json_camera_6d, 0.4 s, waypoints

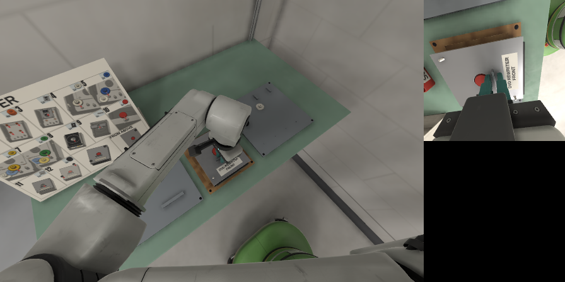R 35 51 515, -1 44 90, 56 75 -36, 14. Base. Head -34 64. Camera 540, 0 -44 -90
{"arm": {"position": [0.035, 0.051, 0.515], "rotation": [0.829, -0.502, 0.248, 0.560, 0.747, -0.359], "gripper": 0.014}, "base": [0.000, 0.000, 0.000], "head": [-0.602, 1.119]}

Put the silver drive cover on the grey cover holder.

{"arm": {"position": [0.035, 0.051, 0.516], "rotation": [0.829, -0.502, 0.248, 0.560, 0.747, -0.359], "gripper": 0.000}, "base": [0.000, 0.000, 0.000], "head": [-0.602, 1.119]}
